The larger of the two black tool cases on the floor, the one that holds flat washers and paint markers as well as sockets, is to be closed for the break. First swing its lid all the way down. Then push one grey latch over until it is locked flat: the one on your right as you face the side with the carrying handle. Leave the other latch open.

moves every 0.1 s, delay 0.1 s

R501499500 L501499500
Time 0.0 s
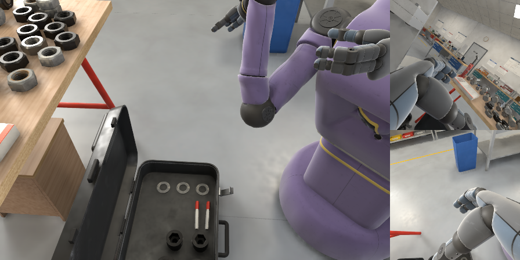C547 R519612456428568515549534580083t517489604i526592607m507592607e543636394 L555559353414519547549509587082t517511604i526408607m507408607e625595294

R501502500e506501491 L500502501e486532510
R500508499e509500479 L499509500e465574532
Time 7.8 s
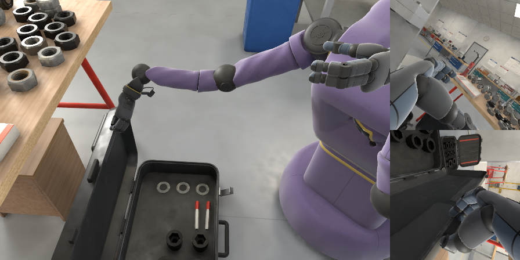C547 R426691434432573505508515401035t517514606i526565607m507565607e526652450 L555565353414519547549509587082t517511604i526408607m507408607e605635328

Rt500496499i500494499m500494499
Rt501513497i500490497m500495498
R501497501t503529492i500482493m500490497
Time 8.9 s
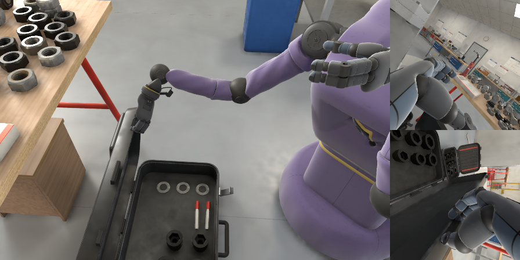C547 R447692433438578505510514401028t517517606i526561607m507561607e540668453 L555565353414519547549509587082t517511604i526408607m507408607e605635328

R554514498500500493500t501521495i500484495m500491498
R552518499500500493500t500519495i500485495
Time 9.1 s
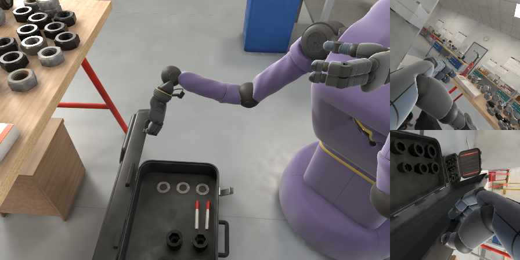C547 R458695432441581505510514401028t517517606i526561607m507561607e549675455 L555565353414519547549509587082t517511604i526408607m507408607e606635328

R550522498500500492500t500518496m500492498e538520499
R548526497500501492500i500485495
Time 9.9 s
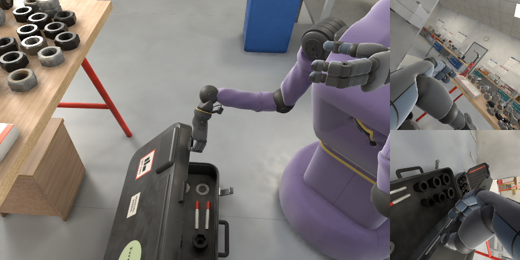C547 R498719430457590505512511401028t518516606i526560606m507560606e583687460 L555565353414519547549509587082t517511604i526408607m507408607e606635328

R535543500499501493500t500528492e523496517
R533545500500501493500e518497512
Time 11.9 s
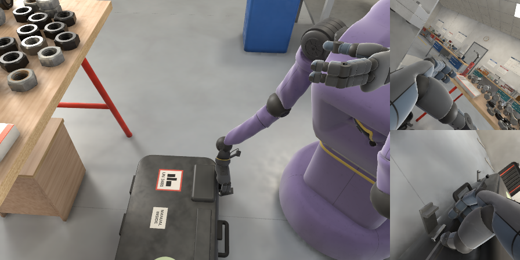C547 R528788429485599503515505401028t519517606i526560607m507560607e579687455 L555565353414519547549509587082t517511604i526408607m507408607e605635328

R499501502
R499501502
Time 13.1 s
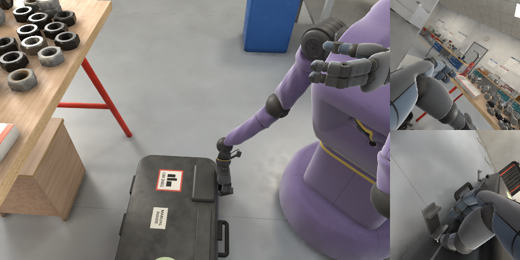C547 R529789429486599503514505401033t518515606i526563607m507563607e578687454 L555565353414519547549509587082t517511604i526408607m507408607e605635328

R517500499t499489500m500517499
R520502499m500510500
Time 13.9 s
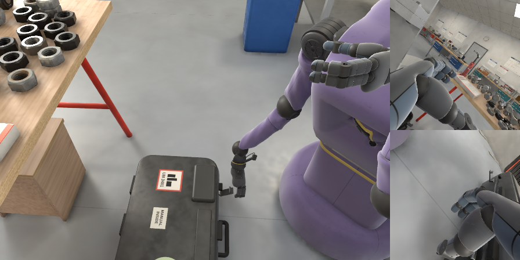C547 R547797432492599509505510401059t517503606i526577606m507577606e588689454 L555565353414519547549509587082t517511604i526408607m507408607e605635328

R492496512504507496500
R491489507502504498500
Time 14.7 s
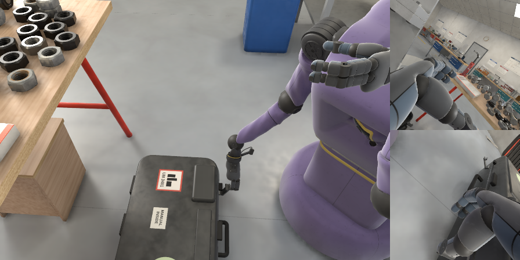C547 R542790438499599515495515401058t517503606i526577606m507577606e590688461 L555565353414519547549509587082t517511604i526408607m507408607e605635328

R488489501m500499500e490497510
R490492501
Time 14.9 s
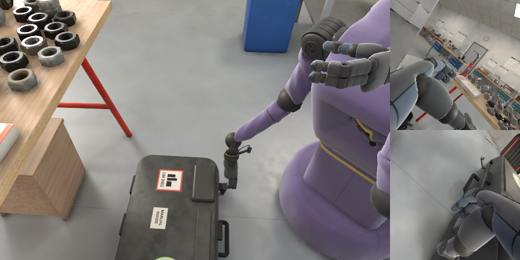C547 R539787438499599515495515401058t517503606i526577606m507577606e589687463 L555565353414519547549509587082t517511604i526408607m507408607e605635328

R493494500
R495496500
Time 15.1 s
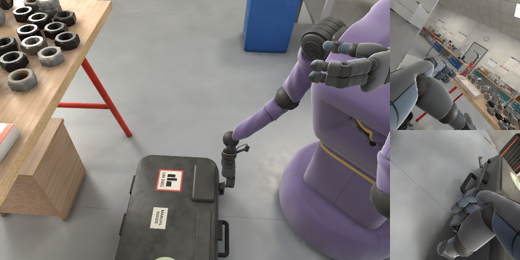C547 R536786438499599515495515401058t517503606i526577606m507577606e588686464 L555565353414519547549509587082t517511604i526408607m507408607e605635328

R496497500
Rm500501500
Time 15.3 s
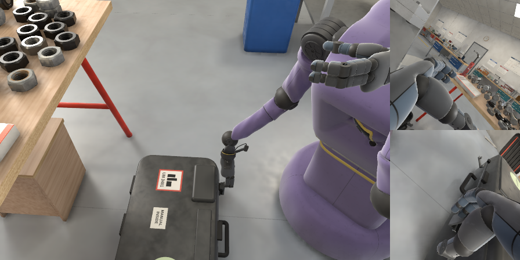C547 R536785438500599516495516401058t517503606i526577606m507577606e587686464 L555565353414519547549509587082t517511604i526408607m507408607e605635328

Rm500501500
R498496500t500494500i500506500m500506500
R506490500500500501500t500485499i500515500m500515500
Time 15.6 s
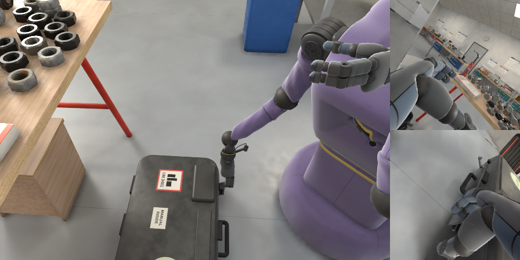C547 R536785438500599516496516401058t517503606i526577607m507577607e587686464 L555565353414519547549509587082t517511604i526408607m507408607e605635328

R514481499500499502500m500518499
R518469499499496505500
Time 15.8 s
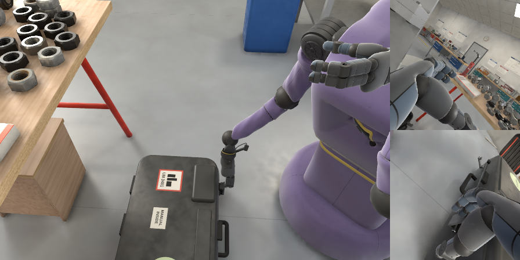C547 R537784438499599516496516401070t517497606i526583607m507583607e589686466 L555565353414519547549509587082t517511604i526408607m507408607e605635328

R514460500499493510500m500504500
R509457501499491513500m500499500e528482531
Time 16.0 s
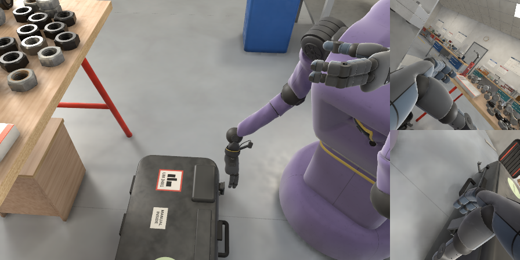C547 R540778438496599515498515401083t517490604i526592606m507592606e597684470 L555565353414519547549509587082t517511604i526408607m507408607e605635328

R506457500499489515500m500499500e521480531
R504456500499489515500
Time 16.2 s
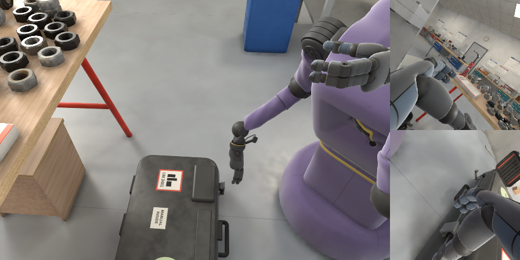C547 R542768438485598514503515401083t517489604i526593606m507593606e603680477 L555565353414519547549509587082t517511604i526408607m507408607e606635328

R503455500499490514500
R502460500499492510500
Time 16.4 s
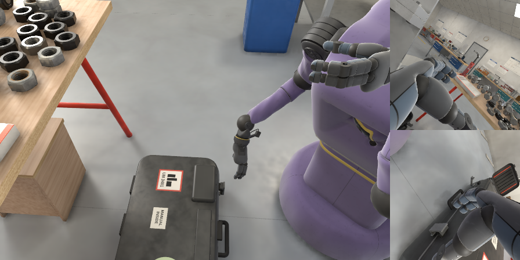C547 R542758438473596511510514402083t517489604i526592606m507592606e608676484 L555565353414519547549509587082t517511604i526408607m507408607e606635328

R501469501500496505500
R500482501500498502500
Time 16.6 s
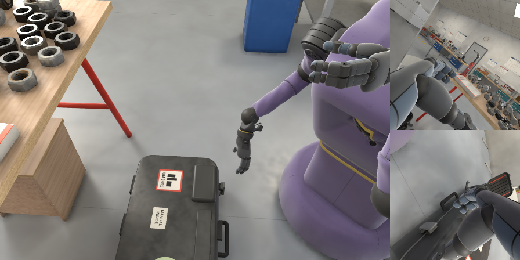C547 R542749437465593509515515402083t517489604i526592606m507592606e611672488 L555565353414519547549509587082t517511604i526408607m507408607e606635328

R500493500e502501499
Re501503496
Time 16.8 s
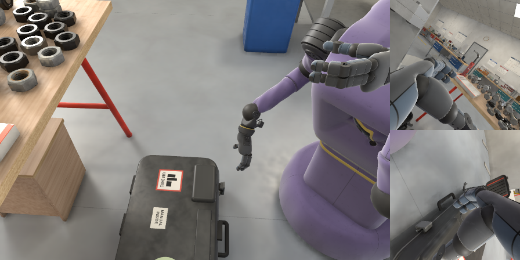C547 R542745438463593508516515402083t517489604i526592606m507592606e612670490 L555565353414519547549509587082t517511604i526408607m507408607e606635328

hold
hold
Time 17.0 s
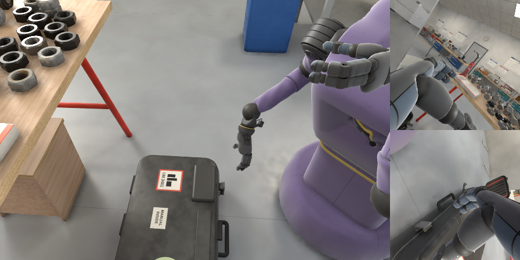C547 R542745438463593508516515402083t517489604i526592606m507592606e613670489 L555565353414519547549509587082t517511604i526408607m507408607e605635328

hold
hold
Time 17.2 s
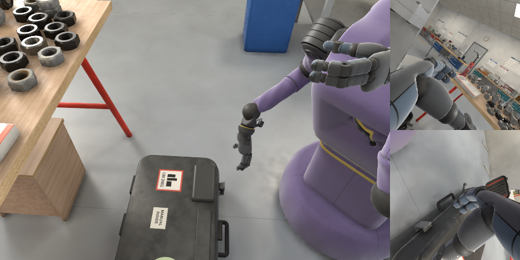C547 R542745438463593508516515402083t517489604i526592606m507592606e613670489 L555565353414519547549509587082t517511604i526408607m507408607e606635328

hold
hold
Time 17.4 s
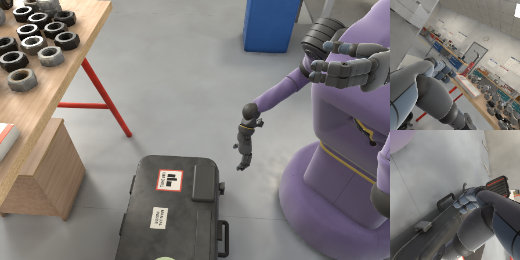C547 R542745438463593508516515402083t517489604i526592606m507592606e613670489 L555565353414519547549509587082t517511604i526408607m507408607e606635328

hold
hold
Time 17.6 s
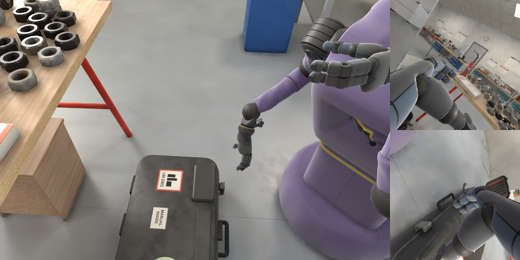C547 R542745438463593508516515402083t517489604i526592606m507592606e613670489 L555565353414519547549509587082t517511604i526408607m507408607e606635328

hold
hold
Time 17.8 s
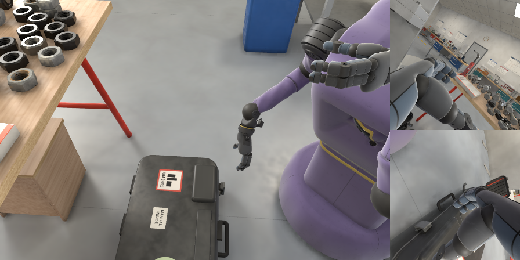C547 R542745438463593508516515402083t517489604i526592606m507592606e613670489 L555565353414519547549509587082t517511604i526408607m507408607e606635328

done
